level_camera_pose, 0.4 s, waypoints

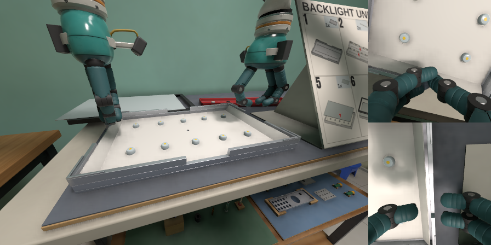R 178 98 295, 2 100 -4, 97 -1 25, 24, tips 0 -21 129, 12 20 130, -12 20 130. L -139 89 214, 0 100 -3, 50 -3 -87, 0, tips 0 6 145, 12 1 144, -12 -13 147. Base. Head -14 26. Camera 977, 0 44 90, 100 0 0
R544524324502600496597499525024t500500500i500500500m500500500 L465522303500600497550497413000t500500500i500500500m500500500 B500500500 E500500

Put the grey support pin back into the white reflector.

R543523324501600498597500525024 L490522310497600499582502443001t500486493i500508496m500516493
